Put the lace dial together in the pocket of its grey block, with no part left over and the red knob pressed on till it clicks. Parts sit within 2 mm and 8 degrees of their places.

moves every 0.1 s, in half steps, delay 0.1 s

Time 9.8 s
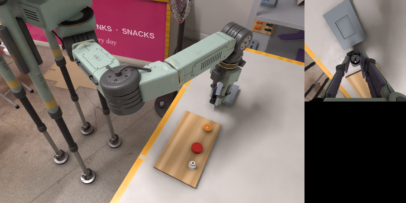C549 R561653392499600500554500416029e485597345

R540504552
R525504533502496499500
R511502515500498500500
hold
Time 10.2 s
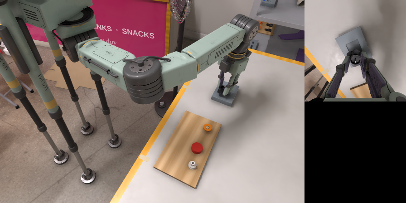C549 R569653404500600500557500418029e496598353

hold
hold
R500500500
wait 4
R506504504500500504500
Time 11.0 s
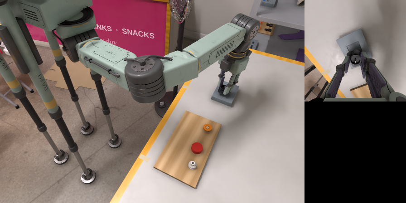C549 R570654405500600500558500418029e496598353

R512506508501500506500
R517510510500502511500
R517512510498502512500
R512514508
